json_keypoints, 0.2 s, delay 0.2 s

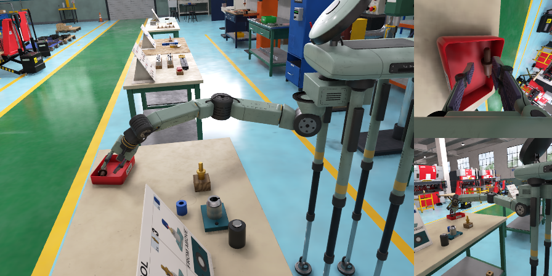R 1035 107 56, 63 -15 -76, 77 1 63, 37. Base. Camera 624 1212 702, 1 -90 -44, -100 1 -4
{"arm": {"points": [960.1, 126.0, 148.1, 1013.2, 107.1, 38.4, 1057.5, 107.8, 74.6]}, "base": [0.0, 0.0, 0.000]}

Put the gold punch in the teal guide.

{"arm": {"points": [949.0, 129.2, 163.2, 1002.1, 110.3, 53.4, 1046.4, 111.0, 89.6]}, "base": [-0.1, 0.0, 0.000]}
